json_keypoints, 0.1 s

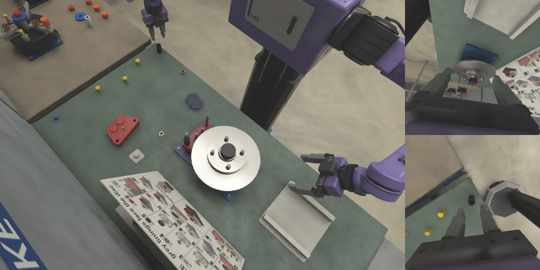R 240 -442 102, 0 0 -100, -94 33 0, 36. L 354 351 199, 16 -62 -77, 97 25 0, 94. Base. Camera 735 280 888, -34 -28 -90, -71 70 5
{"right": {"points": [239.5, -441.9, 222.0, 266.2, -451.0, 102.0, 213.3, -432.6, 101.9]}, "left": {"points": [334.4, 425.5, 290.5, 409.3, 365.1, 198.8, 299.0, 336.6, 198.3]}, "base": [0.0, 0.0, 0.000]}

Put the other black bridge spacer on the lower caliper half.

{"right": {"points": [239.5, -441.9, 219.7, 266.2, -451.0, 99.7, 213.4, -432.6, 99.6]}}
